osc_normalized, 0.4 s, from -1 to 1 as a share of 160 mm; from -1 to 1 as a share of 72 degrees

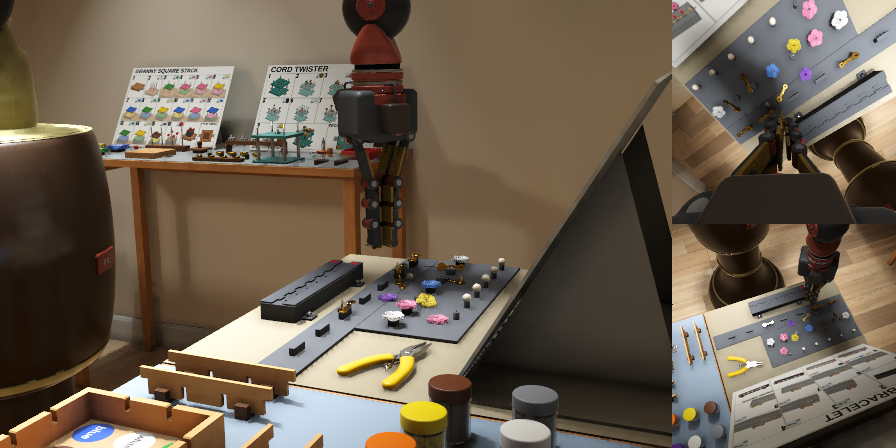R 598 -77 68, 0 -1 -100, -79 -62 0, 1. Camera 636 -1063 287, -9 97 -21, 100 9 -2

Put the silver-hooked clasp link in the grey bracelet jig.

[-0.191, -0.037, -0.023, 0.000, -0.002, -0.406, 1.00]
